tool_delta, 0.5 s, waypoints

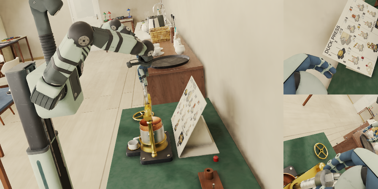R -51 397 1235, 1 100 0, -24 0 97, 25, tips 12 19 104, 20 57 105, 5 56 105, -9 36 47. L -47 379 1604, 0 100 0, -90 0 43, 44, tips 13 -11 105, 20 -67 105, 6 -68 105, -8 -34 56. Base. Camera 759, -5 34 94, 99 15 0

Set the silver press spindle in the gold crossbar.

R501499532500500500486t501520494i499491498m500490496r500500500 L501500500500500500501t501500500m500500500r500500500 B500500500
